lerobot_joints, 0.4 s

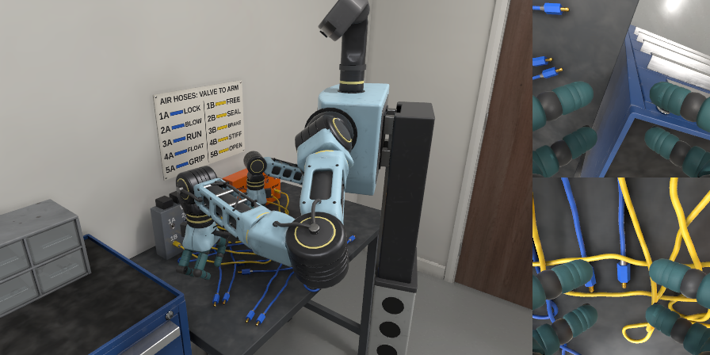R joints 5 8 -31 112 10 -111 94, 363 -97 911, 0 0 -100, 51 -86 0, 34, tips 19 -25 109, 19 25 109, -19 25 110, -19 -25 109. L joints -39 64 33 135 69 -97 -62, 303 371 1030, 0 0 -100, 0 100 0, 34, tips 19 25 110, 19 -25 109, -19 -25 109, -19 25 110. Torso joints 831. Base. Camera -79 995 1549, 32 -87 -37, -94 -34 -2
{"right_j1.pos": 4.7, "right_j2.pos": 8.1, "right_j3.pos": -31.2, "right_j4.pos": 111.5, "right_j5.pos": 9.8, "right_j6.pos": -111.0, "right_j7.pos": 93.9, "right_grip.pos": 30, "right_thumb_x.pos": 18.6, "right_thumb_y.pos": -25.1, "right_thumb_z.pos": 109.3, "right_index_x.pos": 18.6, "right_index_y.pos": 25.1, "right_index_z.pos": 109.4, "right_middle_x.pos": -18.6, "right_middle_y.pos": 25.3, "right_middle_z.pos": 109.6, "right_ring_x.pos": -18.6, "right_ring_y.pos": -25.1, "right_ring_z.pos": 109.3, "left_j1.pos": -39.4, "left_j2.pos": 64.1, "left_j3.pos": 32.9, "left_j4.pos": 135.0, "left_j5.pos": 69.3, "left_j6.pos": -97.3, "left_j7.pos": -61.8, "left_grip.pos": 30, "left_thumb_x.pos": 18.6, "left_thumb_y.pos": 25.1, "left_thumb_z.pos": 109.6, "left_index_x.pos": 18.6, "left_index_y.pos": -25.1, "left_index_z.pos": 109.4, "left_middle_x.pos": -18.6, "left_middle_y.pos": -25.1, "left_middle_z.pos": 109.4, "left_ring_x.pos": -18.6, "left_ring_y.pos": 25.1, "left_ring_z.pos": 109.5, "t1.pos": 830.6, "forward.pos": 0.0, "left.pos": 0.0, "turn_left.pos": 0.0}

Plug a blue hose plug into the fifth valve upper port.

{"right_j1.pos": -6.9, "right_j2.pos": 15.2, "right_j3.pos": -30.1, "right_j4.pos": 116.1, "right_j5.pos": 9.5, "right_j6.pos": -102.1, "right_j7.pos": 92.6, "right_grip.pos": 17, "right_thumb_x.pos": 18.6, "right_thumb_y.pos": -17.4, "right_thumb_z.pos": 106.2, "right_index_x.pos": 18.6, "right_index_y.pos": 15.6, "right_index_z.pos": 105.1, "right_middle_x.pos": -18.6, "right_middle_y.pos": 15.8, "right_middle_z.pos": 105.3, "right_ring_x.pos": -18.6, "right_ring_y.pos": -15.5, "right_ring_z.pos": 105.0, "left_j1.pos": -39.4, "left_j2.pos": 64.1, "left_j3.pos": 32.9, "left_j4.pos": 135.0, "left_j5.pos": 69.3, "left_j6.pos": -97.3, "left_j7.pos": -61.8, "left_grip.pos": 31, "left_thumb_x.pos": 18.6, "left_thumb_y.pos": 25.6, "left_thumb_z.pos": 109.5, "left_index_x.pos": 18.6, "left_index_y.pos": -25.5, "left_index_z.pos": 109.5, "left_middle_x.pos": -18.6, "left_middle_y.pos": -25.8, "left_middle_z.pos": 109.8, "left_ring_x.pos": -18.6, "left_ring_y.pos": 25.7, "left_ring_z.pos": 109.8, "t1.pos": 830.6, "forward.pos": 0.0, "left.pos": 0.0, "turn_left.pos": 0.0}
